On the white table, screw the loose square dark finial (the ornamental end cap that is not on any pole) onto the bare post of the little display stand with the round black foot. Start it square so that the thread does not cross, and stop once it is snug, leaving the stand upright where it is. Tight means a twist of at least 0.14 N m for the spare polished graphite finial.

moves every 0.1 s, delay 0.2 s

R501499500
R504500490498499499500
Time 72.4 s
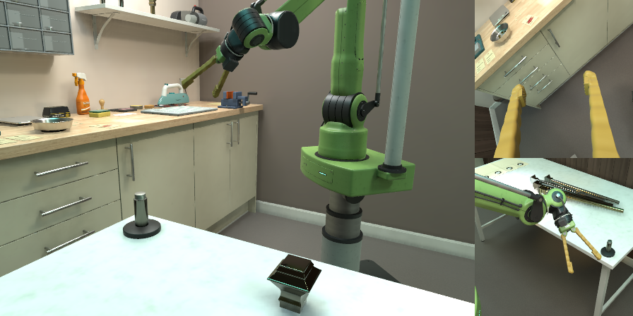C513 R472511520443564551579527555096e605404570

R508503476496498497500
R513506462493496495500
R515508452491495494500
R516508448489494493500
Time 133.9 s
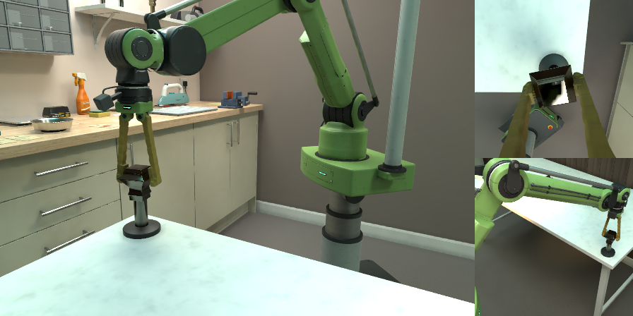C513 R452554418500600500404500529062e547437512

R501499500500502500534
R501498500
hold
hold
hold
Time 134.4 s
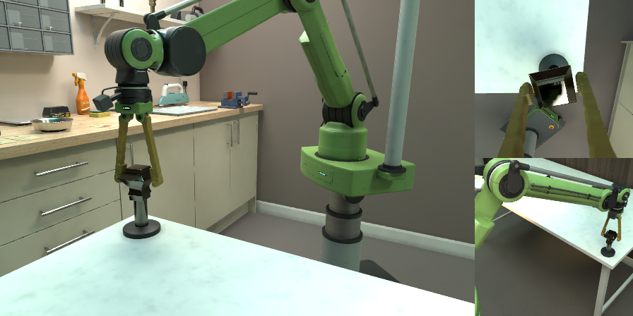C513 R452554418500600500405500531085e548437513

hold
R501496500
R501483501
R503467502500500501500
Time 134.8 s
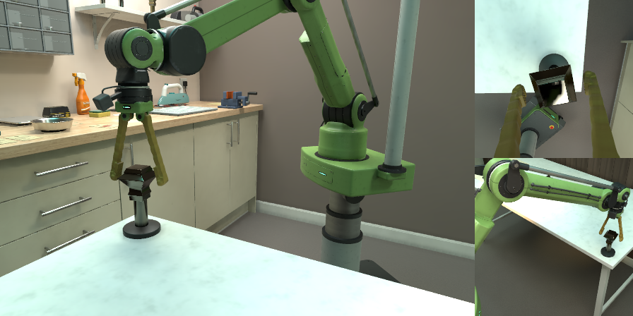C513 R452554418500600500405500531096e548437513

R506457505496500504500
R510455508492500508500
R513460513489500511500
R516470515488500513500
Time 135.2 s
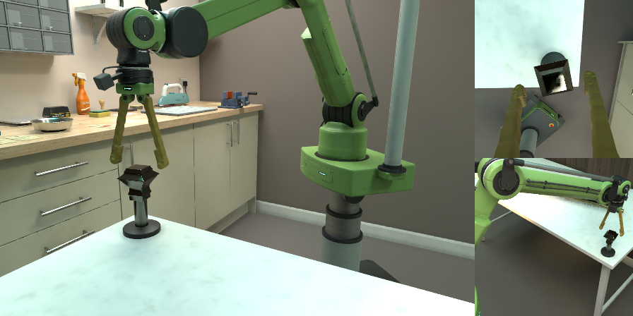C513 R453540420497600496405498531096e555428520

R518478517488500513500
R520482518488500513500
R520485518490500511500
R519488518491500509500
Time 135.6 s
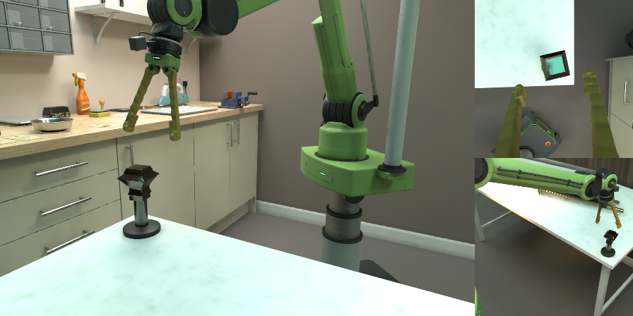C513 R460528426479596479406486532096e572415537

R513493512495500505500
R506496505498500502500
hold
R501499500
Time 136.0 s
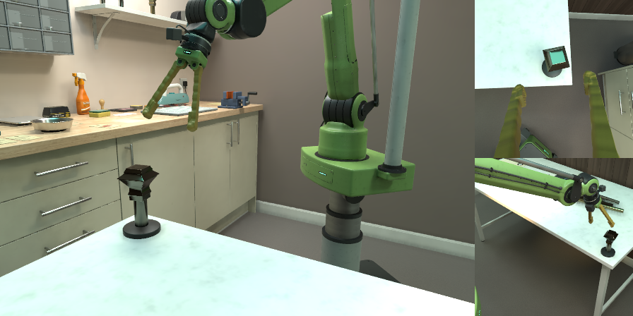C513 R466524432469590469408480534096e581410545

hold
hold
hold
hold
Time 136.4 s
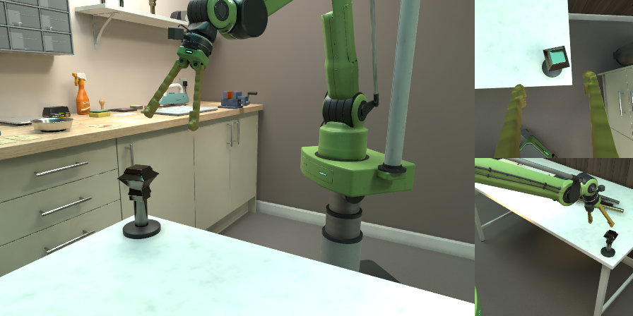C513 R466525432469590469408480534096e581410545

hold
hold
hold
hold
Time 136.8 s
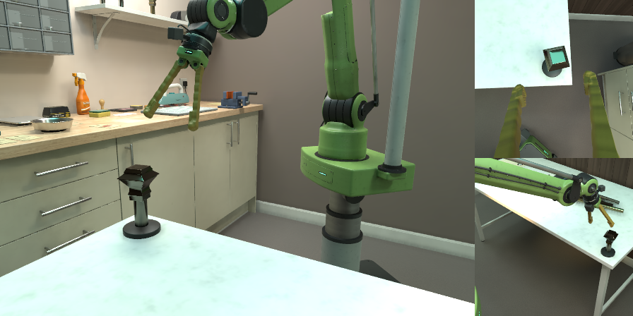C513 R466525432469590469408480534096e581410545

hold
hold
hold
hold
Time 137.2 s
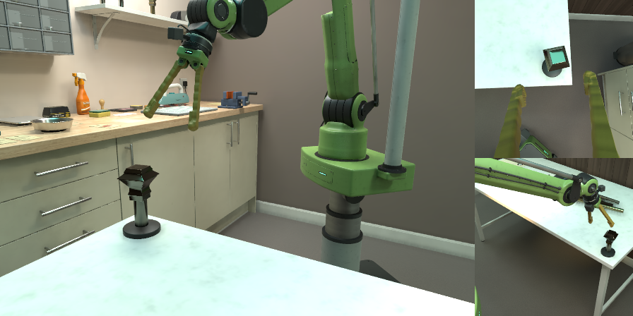C513 R466525432469590469408480534096e581410545

done
